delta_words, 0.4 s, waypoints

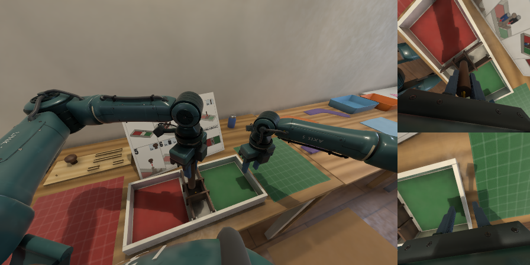R 202 427 327, 0 100 0, 95 0 32, 40. L -24 342 255, -1 100 0, 50 1 86, 24. Base. Camera 503, 0 61 79, 100 0 0

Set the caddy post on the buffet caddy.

R down 4 tipaway 0 L right 12 down 5 away 1 ccw 1 close 24
